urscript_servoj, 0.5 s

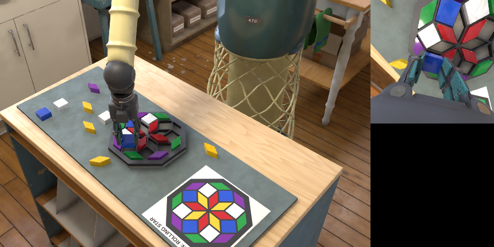R joints 133 10 5 96 -17 -39 -9, 793 -258 86, 0 0 -100, -32 95 0, 40. Torso joints 654. Base. Camera 1649 229 987, -71 -25 -66, -32 95 -1
servoj([2.3297, 0.1666, 0.0933, 1.6751, -0.2896, -0.6783, -0.1533])
rq_move(163)
set_torso([0.654])
set_base([0.000, 0.000, 0.0000])

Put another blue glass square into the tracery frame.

servoj([2.2947, 0.1639, 0.0912, 1.6666, -0.2914, -0.6519, -0.1534])
rq_move(177)
